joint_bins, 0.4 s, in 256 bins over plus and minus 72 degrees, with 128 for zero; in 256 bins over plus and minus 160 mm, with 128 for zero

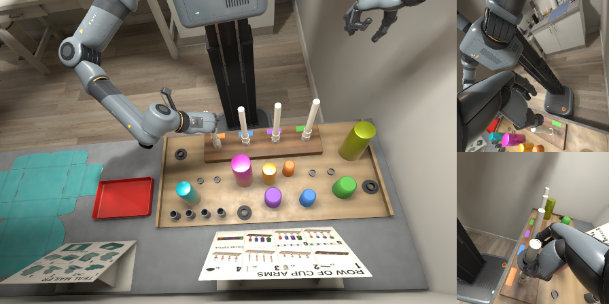R joints 32 61 -52 100 -74 67 136, 375 -102 241, -42 3 -91, 16 99 -5, 18, tips 16 20 124, 25 65 125, 6 45 64, -14 42 56. L joints 71 116 -78 110 -45 103 49, 324 360 472, 2 0 -100, 77 64 1, 42, tips 17 -17 124, 26 -76 125, 6 -76 125, -13 -41 67. Torso joints 820. Base. Camera 848 23 948, -44 -9 -89, 9 99 -14

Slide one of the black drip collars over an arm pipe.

124 120 123 116 124 123 119 2 129 129 128 128 126 128 128 128 128 128 128 128 128 128 128 128 128 128 128 113 128 128 128 128 128 128 128 128 128 128 128 128 128 128 128 128
